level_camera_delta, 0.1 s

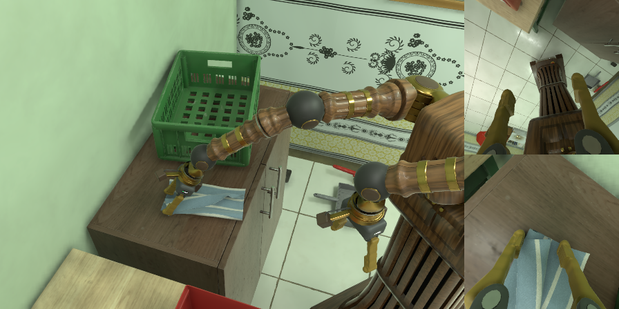R -200 1027 801, -53 84 -3, -5 0 100, 60. L 249 816 512, 0 100 0, -43 0 90, 100. Camera 1048, -1 72 69, 100 1 0

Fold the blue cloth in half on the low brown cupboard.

R501504501500500500500 L500500500500500500500
